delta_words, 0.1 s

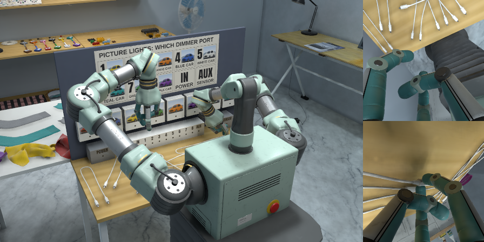R 210 878 1516, 51 85 11, 83 -53 18, 17, tips 0 28 102, 10 0 148, -11 1 148. L -116 638 1178, 0 100 0, 86 0 51, 38, tips 0 -28 102, 23 -13 147, -23 -13 146. Base. Camera 924, 0 47 88, 100 0 0

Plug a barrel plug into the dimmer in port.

R left 8 up 2 ccw 9 close 15t500500500i487498494m512499495 L right 0 tipaway 0t500500500i501500500m500500500
